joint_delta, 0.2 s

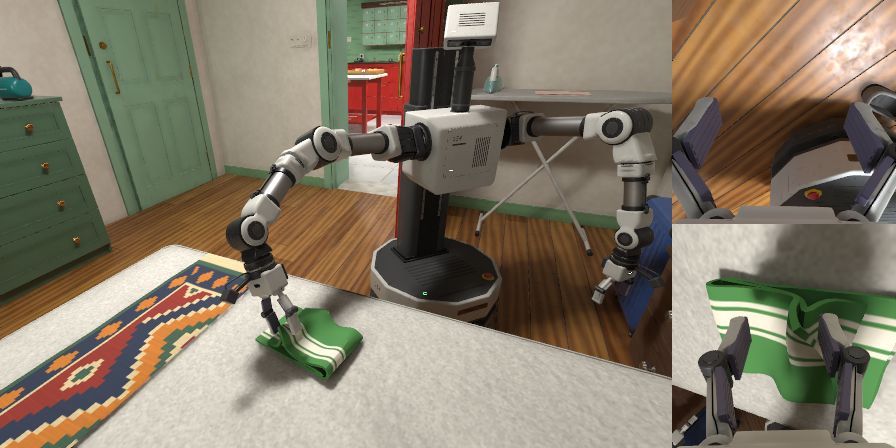R joints 121 62 44 -1 -59 -6, 524 -757 594, 40 20 -90, -71 -56 -44, 56. L joints 107 0 90 0 -17 0, 563 248 407, 0 0 -100, 0 -100 0, 96. Torso joints 325. Camera 1101 -828 1122, -85 29 -45, 33 94 -3

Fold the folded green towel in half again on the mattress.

R500500500500500500494
